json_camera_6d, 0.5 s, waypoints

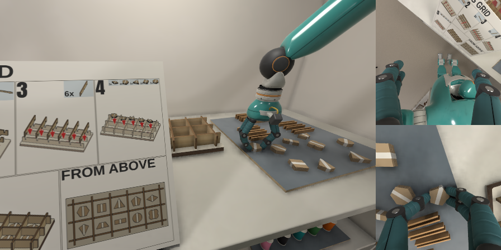R 218 62 425, 0 91 42, -100 -3 8, 28, tips 0 -24 146, 12 22 146, -12 22 147. L -273 -156 -118, 0 91 42, 70 -30 65, 126, tips 0 75 145, 12 -74 147, -12 -74 147. Base. Head -46 25. Camera 262, 0 -91 -42
{"right": {"position": [0.218, 0.062, 0.425], "rotation": [-0.087, 0.423, -0.902, -0.996, -0.034, 0.080], "gripper": 0.028, "thumb": [0.000, -0.024, 0.146], "index": [0.012, 0.022, 0.146], "middle": [-0.012, 0.022, 0.147]}, "left": {"position": [-0.273, -0.156, -0.118], "rotation": [-0.716, -0.296, 0.632, 0.698, -0.303, 0.649], "gripper": 0.126, "thumb": [0.000, 0.075, 0.145], "index": [0.012, -0.074, 0.147], "middle": [-0.012, -0.074, 0.147]}, "base": [0.000, 0.000, 0.000], "head": [-0.798, 0.438]}

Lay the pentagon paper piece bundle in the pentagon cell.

{"right": {"position": [0.218, 0.044, 0.417], "rotation": [-0.087, 0.423, -0.902, -0.996, -0.034, 0.080], "gripper": 0.014, "thumb": [0.000, -0.020, 0.145], "index": [0.012, 0.020, 0.146], "middle": [-0.012, 0.020, 0.146]}, "left": {"position": [-0.273, -0.156, -0.118], "rotation": [-0.716, -0.296, 0.632, 0.698, -0.303, 0.649], "gripper": 0.126, "thumb": [0.000, 0.075, 0.145], "index": [0.012, -0.074, 0.147], "middle": [-0.012, -0.074, 0.147]}, "base": [0.000, 0.000, 0.000], "head": [-0.797, 0.437]}
